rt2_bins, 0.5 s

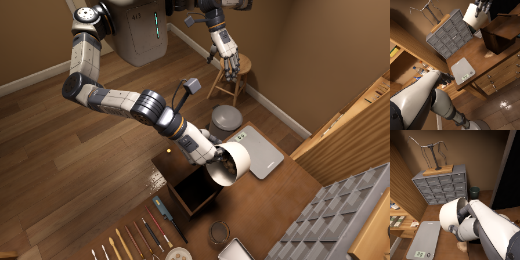R 643 -111 301, 9 70 -71, 97 -21 -9, 0, tips 18 41 123, 21 54 126, 6 50 124, -13 49 121, -26 49 108. L 394 129 271, 0 0 -100, -100 0 0, 96, tips 15 12 123, 21 -106 124, 4 -106 125, -13 -107 122, -28 -104 102. Camera 761 -328 755, -37 37 -85, 63 77 6

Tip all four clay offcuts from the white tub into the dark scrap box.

0 124 103 124 197 117 125 254 127 128 128 128 128 128 128 128 128 129 126 127 127 129 128 128 128 128 128 128 128 0 128 128 128 128 128 128 128 128 128 128 128 128 128 128 128
